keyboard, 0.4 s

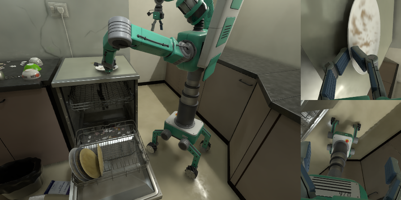R 63 139 1343, 0 100 0, 59 0 81, 116. L -311 412 1090, -28 58 77, -19 -82 54, 4. Base. Camera 1103, 2 52 85, 100 -5 0

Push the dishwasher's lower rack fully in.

L> d1 r3 w1 x4
